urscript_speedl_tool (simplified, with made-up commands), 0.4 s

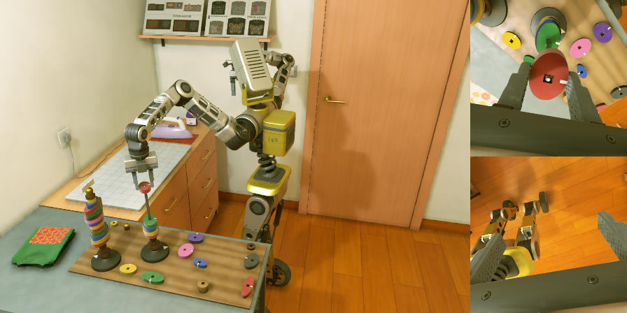R 5 638 1975, 0 100 0, 41 0 91, 110. L -344 718 1135, 0 100 0, 95 0 31, 42. Base. Camera 1894, -1 47 88, 100 2 0

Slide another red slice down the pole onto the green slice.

right: speedl(in_tool([0.000, 0.000, 0.000, 0.00, 0.00, 0.00]), a=5)
right: rq_move(0)
left: speedl(in_tool([-0.004, 0.000, 0.071, 0.00, 0.49, 0.00]), a=5)
left: rq_move(160)
set_base([0.000, 0.000, 0.000])
